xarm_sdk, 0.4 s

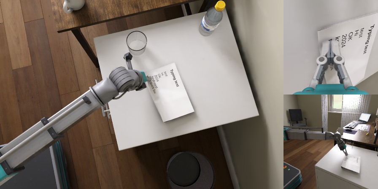R 361 -821 714, 8 -51 -86, 12 -85 52, 0. Camera 153 -743 1744, 15 -4 -99, -24 -97 0
arm.set_servo_cartesian([360.5, -820.9, 714.3, 148.8, -0.3, 8.0])
arm.set_gripper_position(0)

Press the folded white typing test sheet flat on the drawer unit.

arm.set_servo_cartesian([358.6, -820.4, 725.1, 143.0, 0.0, 8.0])
